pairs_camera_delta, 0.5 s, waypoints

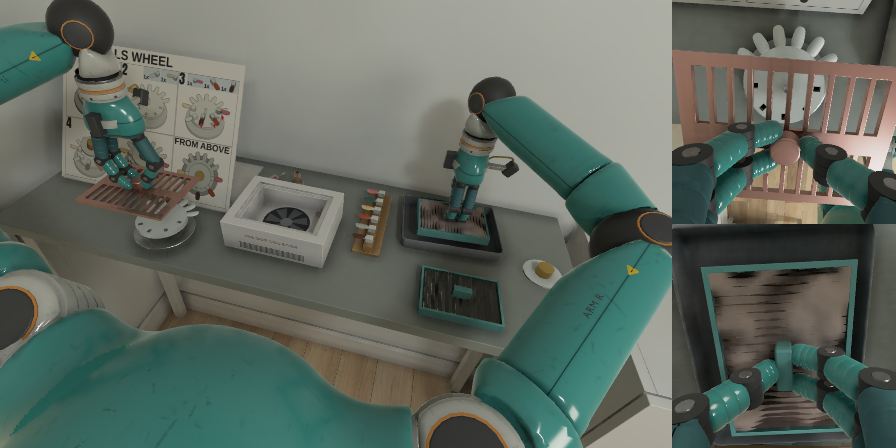R 242 -26 751, -5 75 66, -17 65 -74, 6, tips 0 -12 145, 12 12 146, -12 12 146. L -340 -76 625, -6 75 66, 97 20 -14, 11, tips 0 18 145, 12 -9 146, -12 -11 146. Base. Camera 1326, 6 -74 -67

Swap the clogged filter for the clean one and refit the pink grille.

R: position x=+0 y=+4 z=+4 rotation rx=+0.1 ry=-0.2 rz=+0.0 grip=-6 thumb thumb_x=+0 thumb_y=+19 thumb_z=-10 index index_x=+0 index_y=-16 index_z=-7 middle middle_x=+0 middle_y=-16 middle_z=-7 | L: position x=+0 y=+0 z=+0 rotation rx=+0.3 ry=+0.6 rz=+0.0 grip=-11 thumb thumb_x=+0 thumb_y=-20 thumb_z=-9 index index_x=+0 index_y=+14 index_z=-7 middle middle_x=+0 middle_y=+18 middle_z=-8 | base forward=+0 left=+0 turn_left=+0.0
